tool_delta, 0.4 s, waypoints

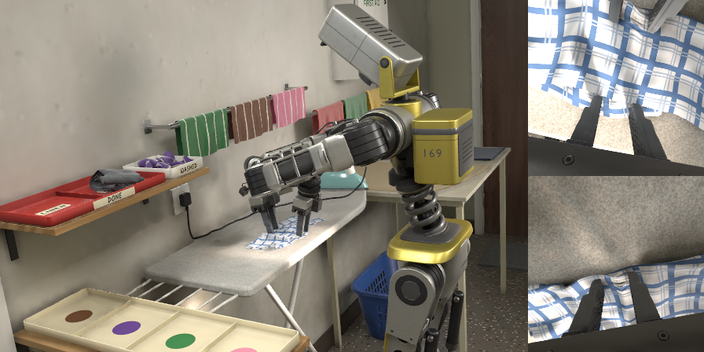R -34 617 1828, 18 98 -10, 48 0 88, 30. L 58 618 1780, -21 97 11, 48 0 88, 33. Base. Camera 1513, -2 24 97, 99 10 0

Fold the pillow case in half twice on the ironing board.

R500500504501500500492 L501500503499499500489 B500500500
